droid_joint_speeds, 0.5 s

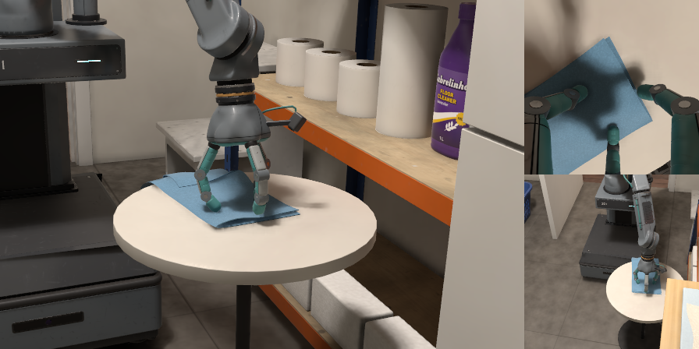R joints -25 66 77 -16 30 78, 645 258 485, 20 3 -98, 58 -81 10, 71, tips 0 -43 146, 39 23 147, -36 24 146. Torso joints 272. Camera 1645 -152 896, -87 38 -32, 39 92 3

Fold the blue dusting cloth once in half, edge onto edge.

[-0.09, -0.19, 0.54, 0.12, -0.23, 0.10, 0.48, 0.000, 0.000, 0.000, 0.000, 0.000, 0.000, 0.000, 0.000, 0.000, 0.000]
